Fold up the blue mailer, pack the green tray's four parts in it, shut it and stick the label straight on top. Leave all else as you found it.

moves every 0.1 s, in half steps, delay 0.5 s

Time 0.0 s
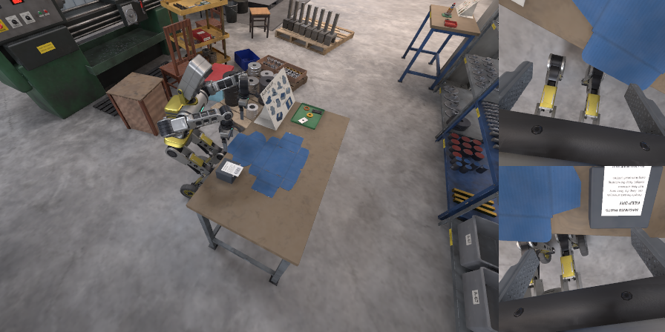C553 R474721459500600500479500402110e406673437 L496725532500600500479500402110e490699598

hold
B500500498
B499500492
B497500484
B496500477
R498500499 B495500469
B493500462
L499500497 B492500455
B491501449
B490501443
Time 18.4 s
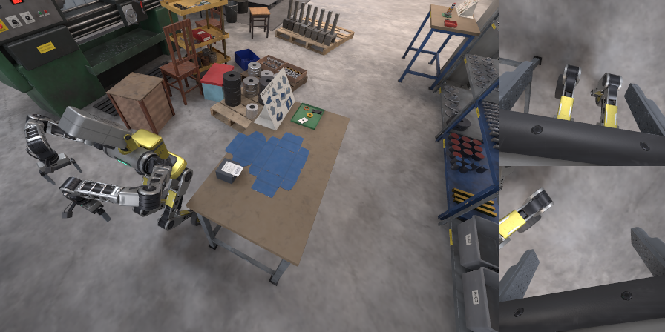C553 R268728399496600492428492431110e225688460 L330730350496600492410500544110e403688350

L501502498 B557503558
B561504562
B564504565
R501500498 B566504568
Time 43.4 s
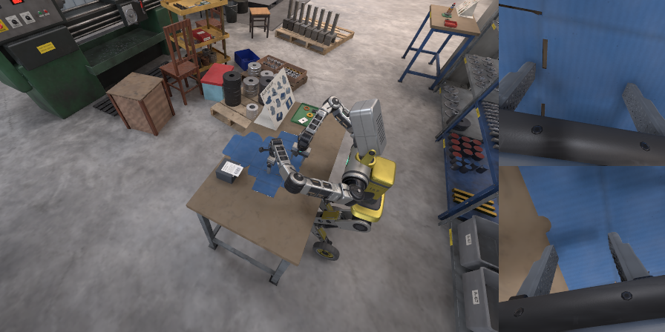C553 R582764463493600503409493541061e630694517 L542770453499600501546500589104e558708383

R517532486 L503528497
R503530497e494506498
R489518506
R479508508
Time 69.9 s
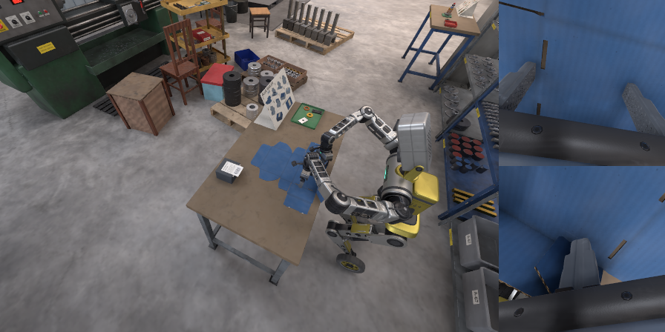C553 R622767452505597477476524594000e678701503 L589770428500600500545500590104e602708357

R473500563505532498500e504492500
R480500572504532495500
R483498575505532493500
R480502578506532492500
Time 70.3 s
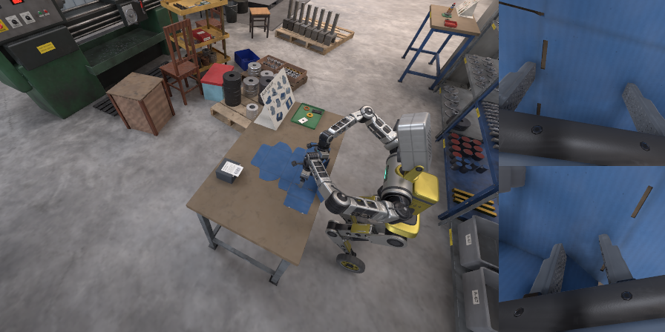C553 R614766456496598482492518598052e678700501 L589770428500600500545500590104e602708357

R472504575505532493500
R459508570505530493500
R452514562505528493500
R464526539503518497500
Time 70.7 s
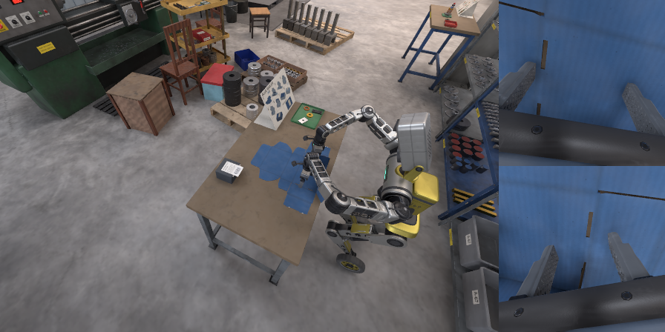C553 R609765470493599488516513598060e678698501 L589770428500600500545500590104e602708357

R485532515e486512492
R494524504
hold
hold
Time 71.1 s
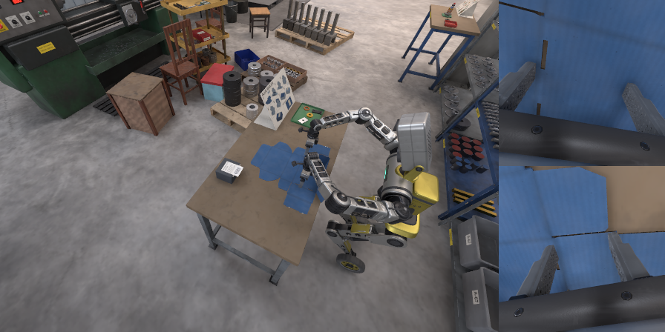C553 R602766486496600492540508591060e676702500 L589770428500600500545500590104e602708357

R490508487
R482508475
R483506478
R490504487
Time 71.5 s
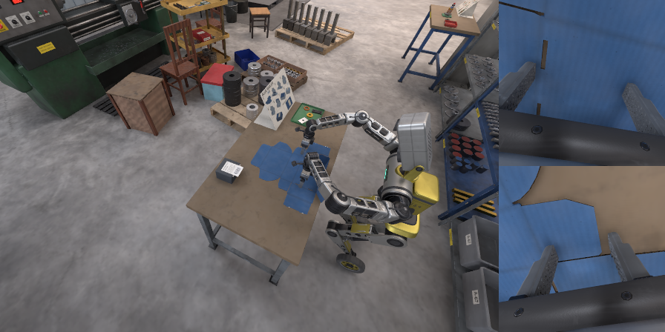C553 R599770489497600494545507589060e672705497 L589770428499600500545500590104e602708357

R491494490
R492484488
R493474486 L498530499
R492470483495498502500
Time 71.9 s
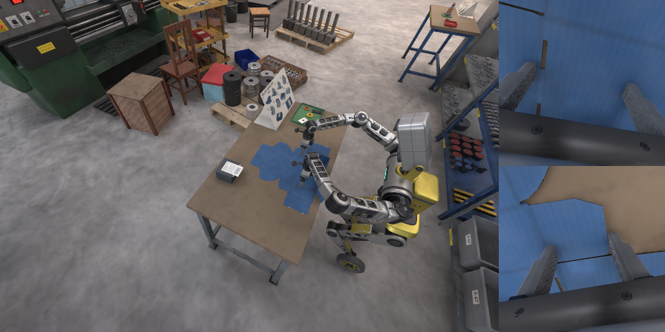C553 R598770487497600495545506589062e670705496 L589770428499600500545500590104e602708357

R488468477492498503500
R486468477492498503500
R489482480
R491498485
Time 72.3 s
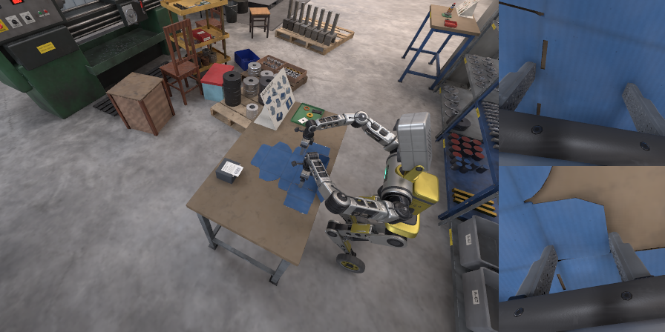C553 R597768487497600495545506589062e670705495 L589770428500600500544500590104e602708357

hold
hold
R481488474492500503500
R466474457487500505484
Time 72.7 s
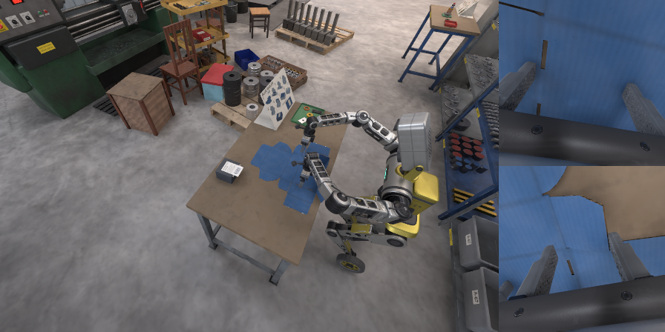C553 R596760485496600493545508589061e670702494 L589770428499600500544500590104e602708357

R454480445486498507500
R448502439484496506482e465516455
R446530444486498507500
R448554458488498508500
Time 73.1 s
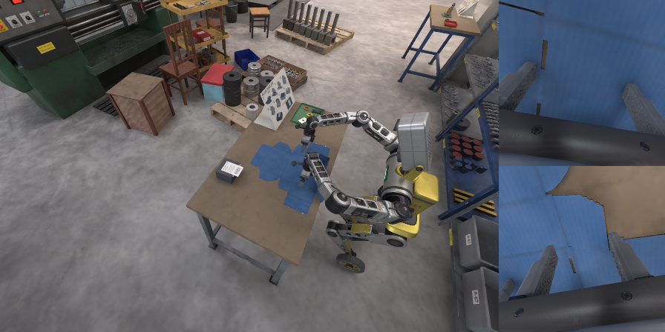C553 R596759484496600493545509589062e670702494 L589770428499600500544500590104e602708357

R458570471
R471552466
R483540473499500502500
R489534485
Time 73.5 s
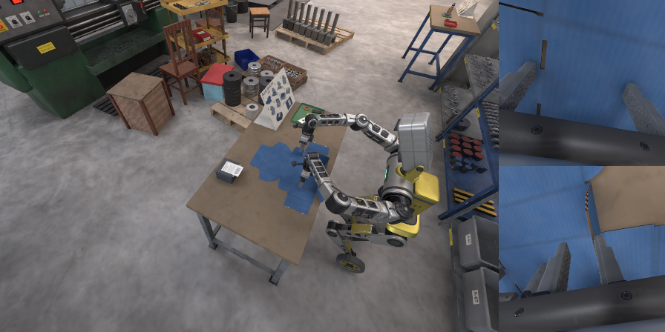C553 R588752473493598484544518588029e664702486 L588770428499600501544500590104e602708357

R494520493
hold
hold
hold
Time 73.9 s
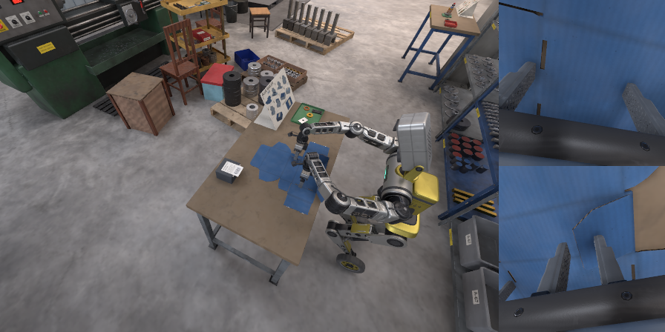C553 R581763466490598480543522587030e659710478 L588770428499600500544500590104e602708357

hold
R497504501
R497506501
hold
hold
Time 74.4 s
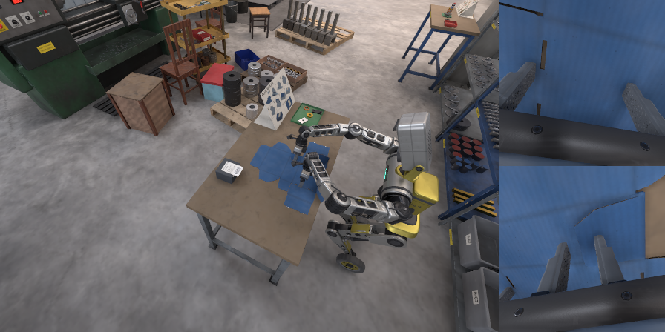C553 R581766464490597480543523587030e658712478 L588770428499600500544500590104e602708357

hold
R518500499503500499500 L497488488503502497460e502490481
R538498497507498499500 L491444475507500494460e505476463
R548492494509498499500e535452545 L493406471511498494460e510466452
R550490491509500499540 L502402466510498496460
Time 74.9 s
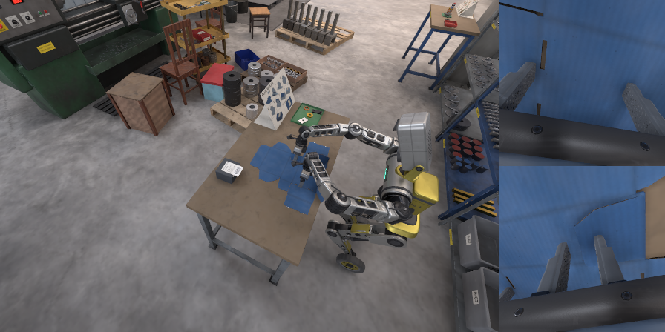C553 R581766464490597480543523587030e658712478 L588770428499600500544500590104e602708357

R548496490509500499540 L526428455506500501460
R547500487510498498540 L555454443502500505477
R546504483512498498521 L573474440499498508500
R544506479511500500500 L580490439496498509500e521484440
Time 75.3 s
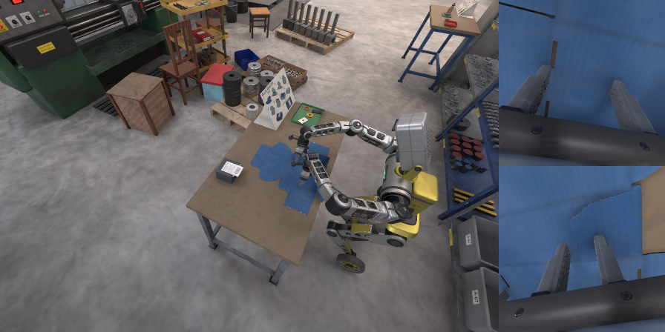C553 R584767464490598482543520588030e661708484 L587765425502600503544497590064e602706353

R542508479512500498500e514468497 L582498439495500511500e522486444
R538508477513500499500 L579504442493500510500e519490456
R534512476513500501500 L559532453488500512500e510494482
R529516482509500499500 L537562468481500514500
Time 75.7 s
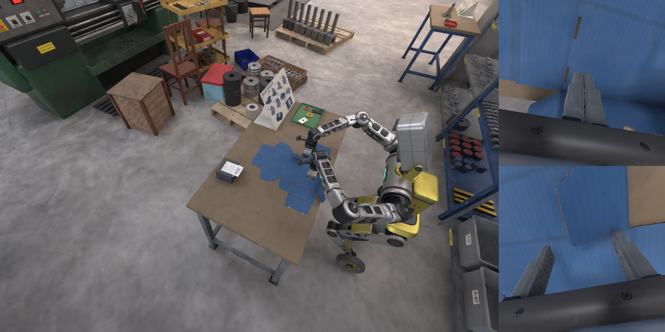C553 R595765462491599490542513590070e668700490 L593748415501600508543492590000e605700340

R517520490505500498500 L513582484476500516500
R506522496 L498584495477500514500
R503524499500500500500 L496552498485500509500
R503530499 L498518499
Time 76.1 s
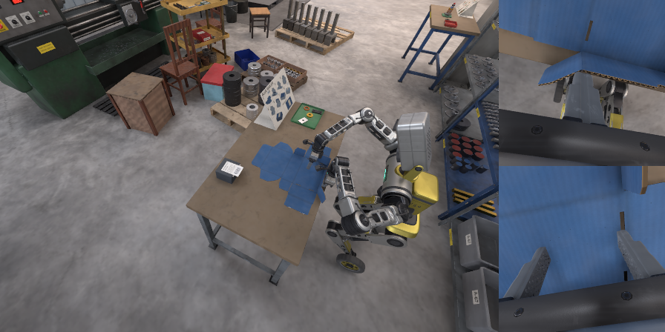C553 R604766457491600499542505590081e671693490 L611747402492600505543498590000e610697327

hold
R503532499
hold
hold
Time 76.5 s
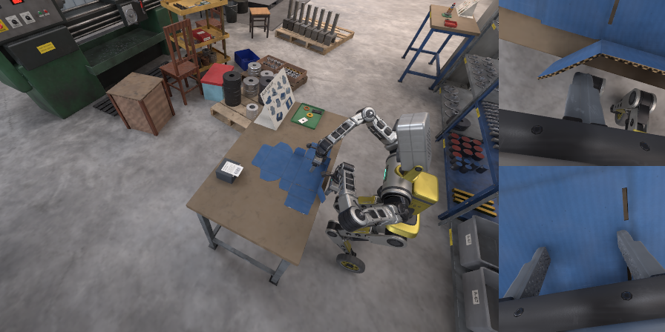C553 R609770454491599504543500590081e671691488 L615763398481598490542518589000e607698335

hold
hold
L495500502
L494502504
hold
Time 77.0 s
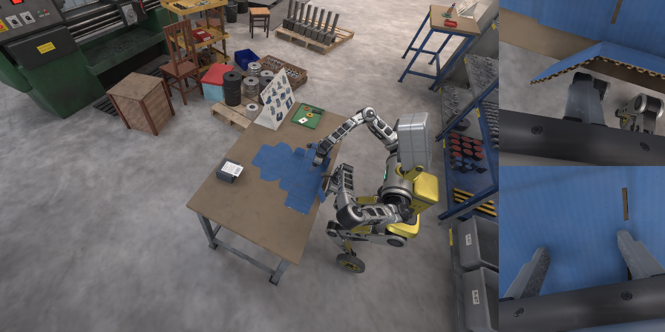C553 R609770454490599505543500590081e671691489 L615765398479597488542520589000e606699336

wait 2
L485512485513504501500
L471520472524508499500
L456516477525506491500
L445504492520502484500
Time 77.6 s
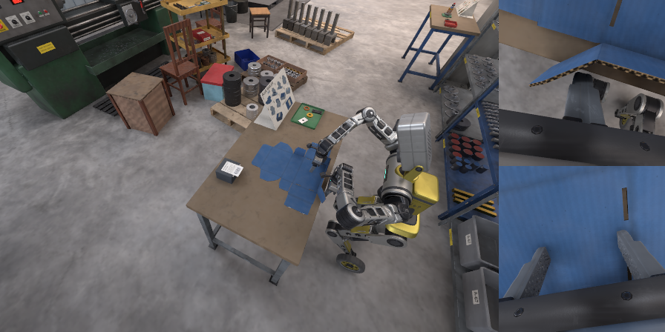C553 R609770454490599505543500590081e671691489 L615765398479597488541520589000e606699337

L438500508521500487500
L440500524527500492500e511516474
L452498541526500489500
L465498552521500481500
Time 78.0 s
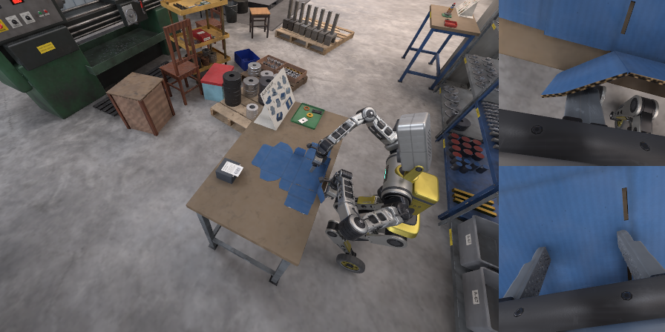C553 R609770454490599505543500590081e671691489 L611767394480598500545509589000e608703327

L480500561512504472500
L495500563502506470500
L512502559492506473500
L526502552486506477500
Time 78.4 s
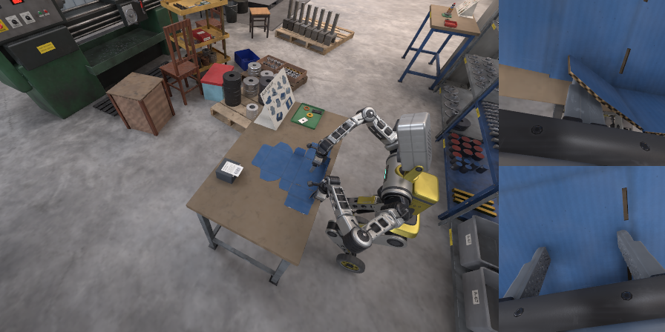C553 R609770454490599505543500590081e671691489 L598767397489598518545489589000e611709316

L537502540489504485500
L541504526497502492500
L537504516501500498500
L527502509503500503500e502490501
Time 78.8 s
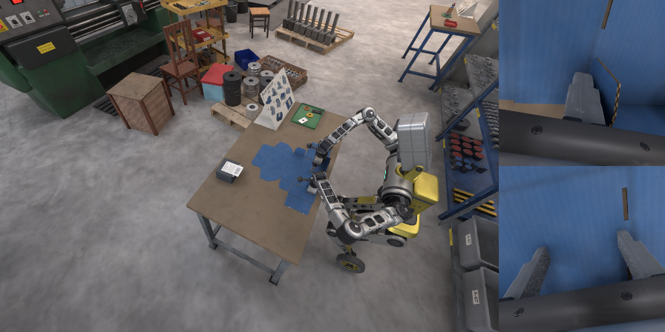C553 R609770454490599505543500590081e671691489 L596767409509597523544475586000e607710325

L514502504
L496502505499498502500
L455498518496498509500
L418494528495498517540
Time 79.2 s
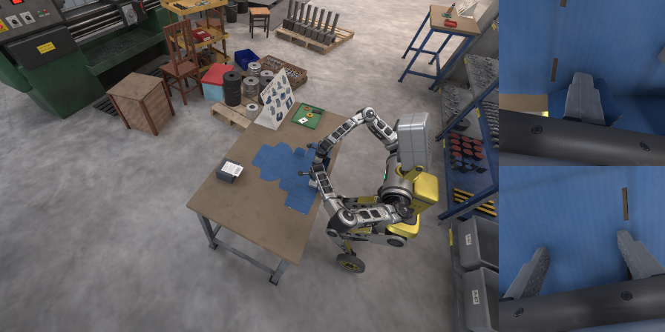C553 R609770454490599505543500590081e671691489 L604767417519597517544476587000e603709336

L403494509494498515540
L400496479492498509540e500496511
L398498463491500507521e501498503
L400498464491500505500e498504510
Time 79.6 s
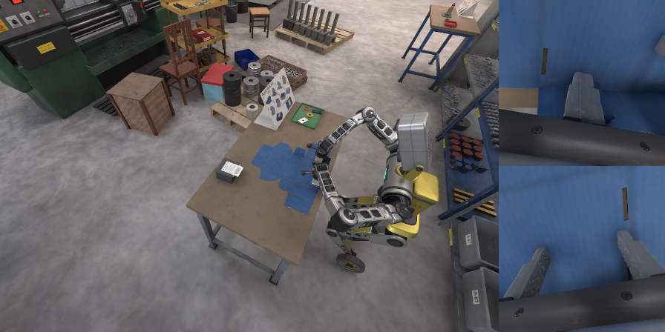C553 R609770454490599505543500590081e671691489 L605767419516597518544477587000e603708337

L398506478492500503500e496506531
L405512494492500503500
L438526502494500504500
L474534504
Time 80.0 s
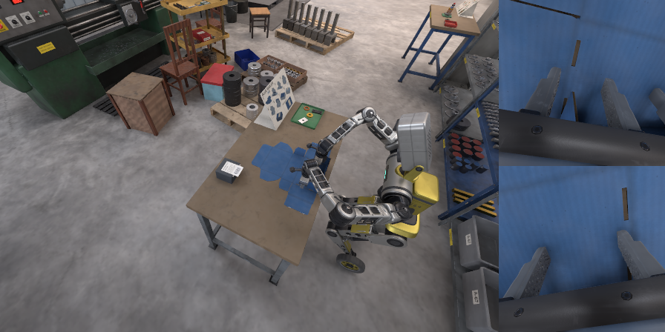C553 R609770454490599505543500590081e671691489 L584765418507599512545486588060e602707343

L492526503
hold
L497508501
hold
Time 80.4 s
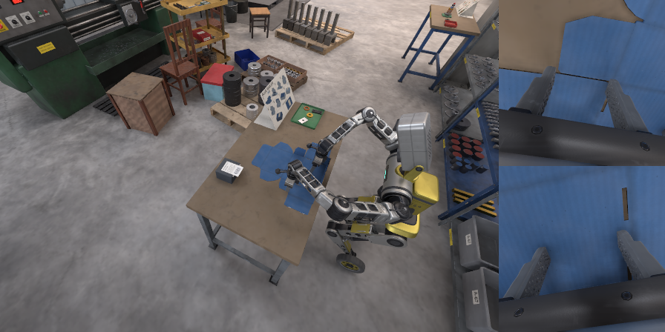C553 R609770454490599505543500590081e671691489 L564767414504600507545492589060e601709349

L498508504
L503508514
L505508524
L505506524
hold
L503496512
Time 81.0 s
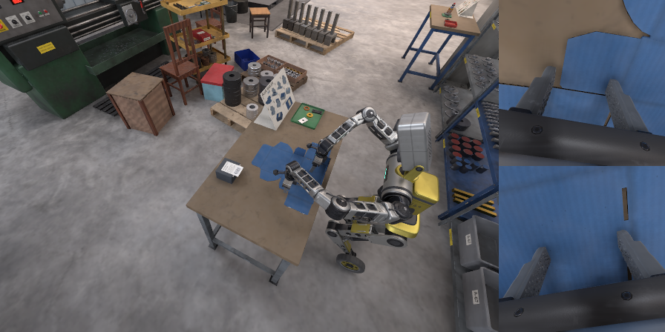C553 R609770454490599505543500590081e671691489 L562770414503600506545493589060e601711351

L503484512
L506472516505502498500
L507468518
L510466524508502497500
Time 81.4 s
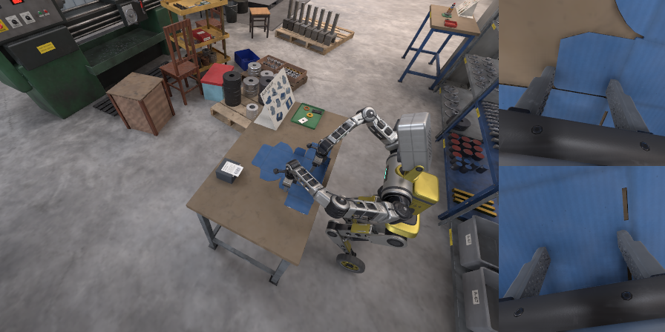C553 R609770454490599505543500590080e671691489 L563770416503600505545495589062e601711354

L511468526509502495500
L510482522
L506498516
hold
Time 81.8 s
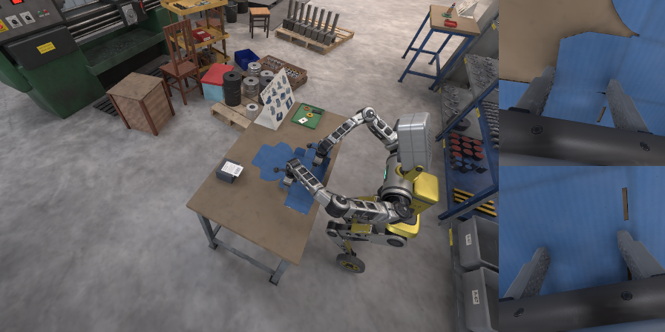C553 R609770454490599505543500590080e671691489 L563767416503600505545494589062e601710354

hold
L508488532508502497500
L514472554511502494483e506486531
L518478571514502493500
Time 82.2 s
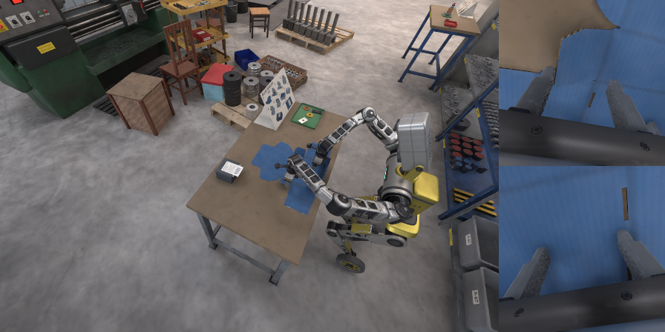C553 R609770454490599505543500590080e671691489 L564760419504600507545492589061e602707355

L519504578515502491485
L512530575515500491500
L502554566513500495500
L500570550
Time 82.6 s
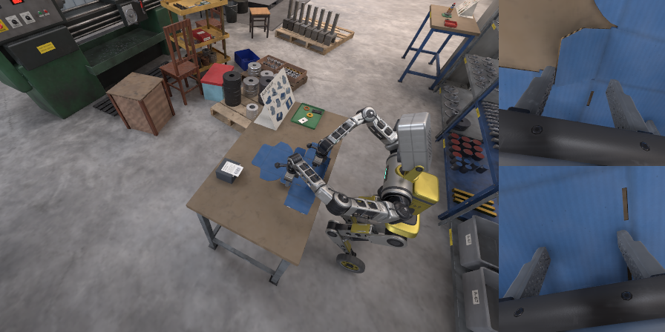C553 R609770454490599505543500590080e671691489 L564758420504600508545491589062e602707356

L495576533
L510546528
L506532518
L501520509
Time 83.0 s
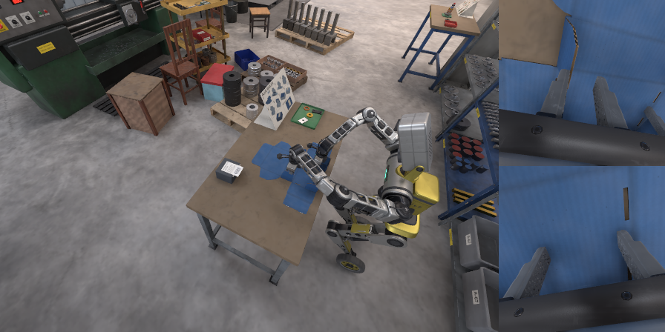C553 R609770455489599505544500590080e671692488 L570753436510598518545479587029e603707368

L498508504
hold
hold
hold
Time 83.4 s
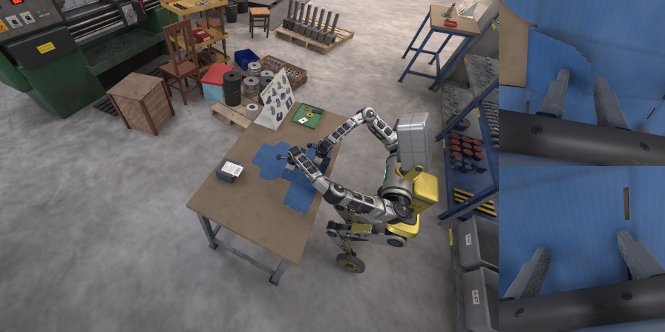C553 R609770455490599505544500590080e671691489 L571764442510598519545478587030e603712371

L500504500
L500506500
hold
hold
hold
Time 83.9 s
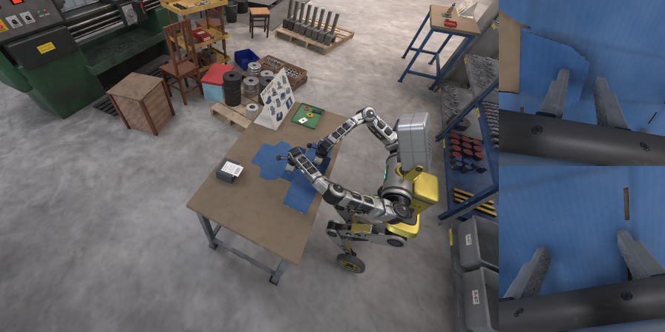C553 R609770455490599505544500590080e671691489 L571766443510598520545478587030e603713371

L493464495495500507500e506470502
L488426488490502513504e513450501
L478414475488502517500e513446499
L466432462488500519500
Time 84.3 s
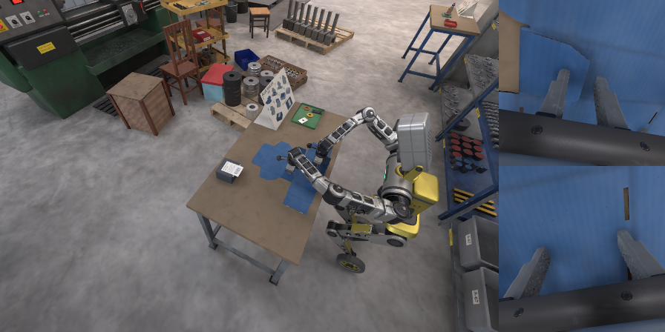C553 R609770455490599505544500590080e671691489 L571767443510597520545478587030e603713371

L455466448488500519500
L449502441487500516500
L459532463
L479552493497500501500
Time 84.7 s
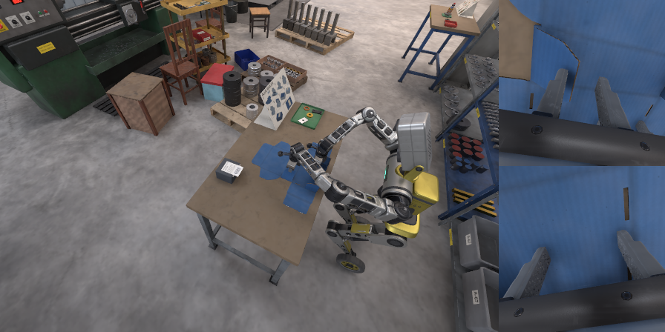C553 R609770455490599505544500590080e671691489 L570756441503599515547485587034e604708371

L487562505496500498500
L490558509
L493536506e499510508
hold
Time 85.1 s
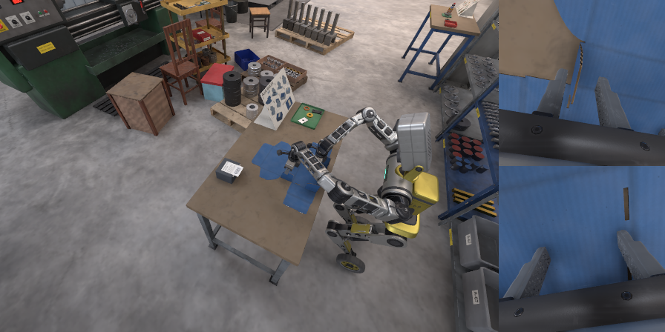C553 R609770455490599505544500590080e671691489 L560750430490599507548499588034e605702367

hold
hold
L497504501501500498495
hold
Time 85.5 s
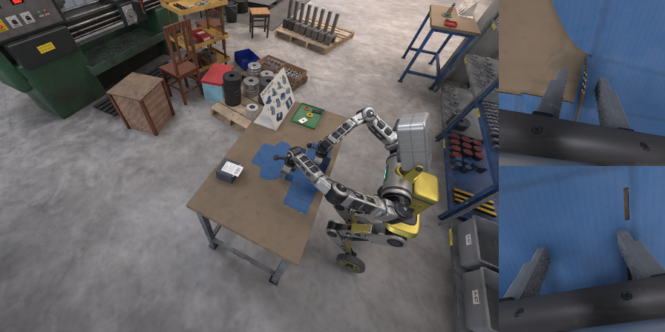C553 R609770455490599505544500590080e671691489 L558762430491599505548500588034e603708368

hold
L497502501500500500495
hold
L498502499500500500495
hold
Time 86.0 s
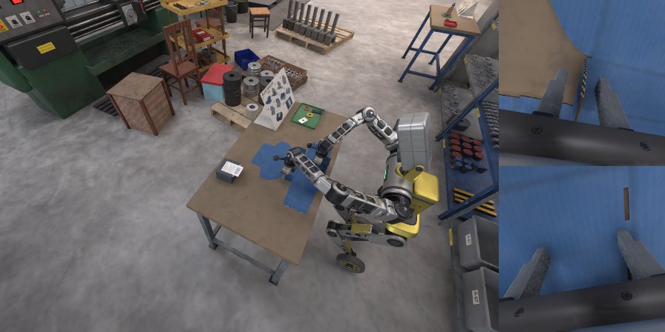C553 R609770455490599505544500590080e671691489 L558762431491599505548500588034e603707368

L497504501500500500495
hold
L497504501498500499495
hold
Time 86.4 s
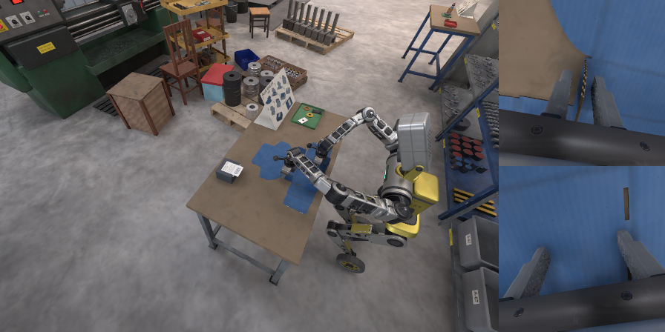C553 R609770455490599505544500590080e671691489 L558762431491599505548499588024e603707368

L499502502500500500497
hold
L496502498500500500497
hold
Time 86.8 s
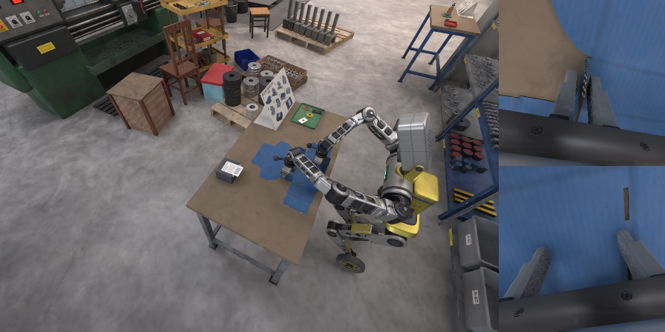C553 R609770455490599505544500590080e671691489 L558762430491599506548499588014e603707368

hold
L498500499498500499505
L509490495499500502500
L519478491502502505500
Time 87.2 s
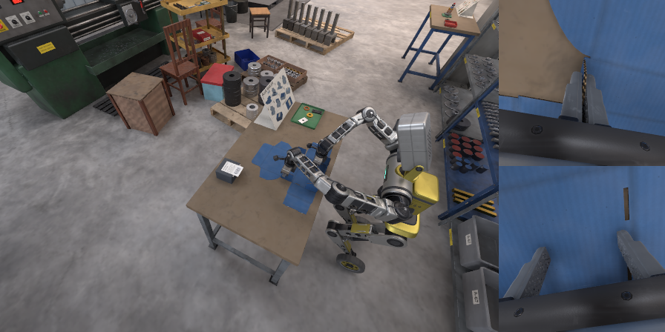C553 R609770455490599505544500590080e671691488 L558762431491599505548500588003e603707368

L530472487503502503500
R500532500 L537472485502502501500
L539476486502504501500
L543480486503504499500
